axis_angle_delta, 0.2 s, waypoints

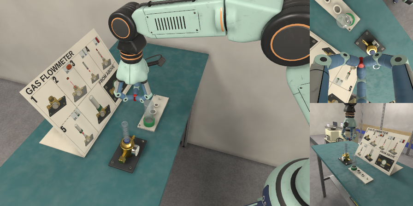R 486 -232 208, 0 -1 -100, 12 99 -1, 8, tips 0 -13 132, 10 6 132, -10 5 132. Camera 431 303 704, -1 -72 -69, -100 1 0

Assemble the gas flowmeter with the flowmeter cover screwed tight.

position: 1.2 2.4 -0.1; rotation: 0.11 0.00 0.99 4.5; gripper: 0.0; thumb: 0.0 0.2 -0.1; index: -0.5 -0.3 -0.3; middle: 0.5 -0.3 -0.3
